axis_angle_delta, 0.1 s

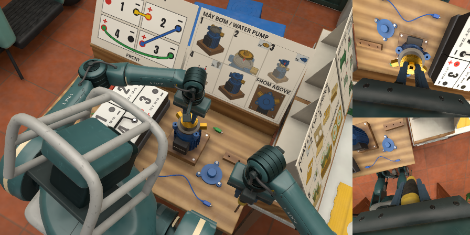R 244 -282 327, 0 0 -100, 0 -100 0, 29. L 464 -21 195, 0 1 -100, -2 100 1, 19. Base. Camera -98 -231 1163, 48 22 -85, 47 -88 3

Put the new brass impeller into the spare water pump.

right position: 0.0 0.0 0.0; gripper: 0.0
left position: -0.1 0.1 -0.2; rotation: 0.00 -0.01 -1.00 0.5; gripper: 0.0
